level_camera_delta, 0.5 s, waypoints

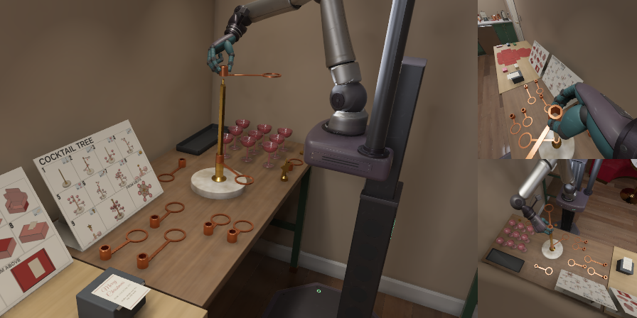R -38 308 1470, 21 82 -53, -96 5 -29, 23, tips 16 26 124, 24 63 125, 7 64 125, -10 43 56, -22 41 51. Base. Camera 775, 2 41 91, 100 -6 0

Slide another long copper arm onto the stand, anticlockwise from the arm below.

R500524500506498503485t503530488i498487496m499484493r500500500l501499502 B500500500
